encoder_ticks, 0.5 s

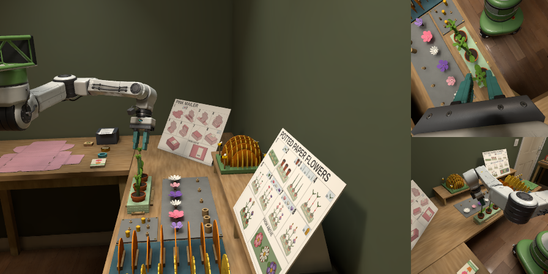R joints -16 95 91 106 60 86 88, 700 -270 966, -43 -4 -90, -7 100 -1, 31. Torso joints 373. Base. Camera -579 -1016 1445, 90 32 -29, 33 -94 -1
1865,3127,3080,3250,2734,3028,3050,31,373,0,0,2048

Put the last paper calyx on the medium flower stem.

1866,3106,3104,3255,2764,3009,3054,41,373,0,0,2048
